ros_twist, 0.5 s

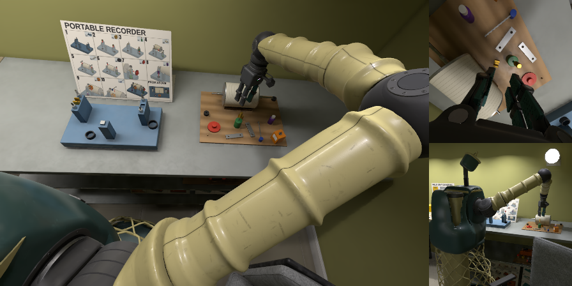R 769 -357 143, -7 5 -100, -80 59 9, 32. Base. Camera 156 -325 752, 51 4 -86, 27 -96 11

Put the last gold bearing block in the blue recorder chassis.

twist: {linear: {x: 0.005, y: -0.015, z: -0.007}, angular: {x: 0.00, y: 0.00, z: 0.00}}
gripper: {position: 0.032}
cmd_vel: {linear: {x: 0.000, y: 0.000}, angular: {z: 0.000}}
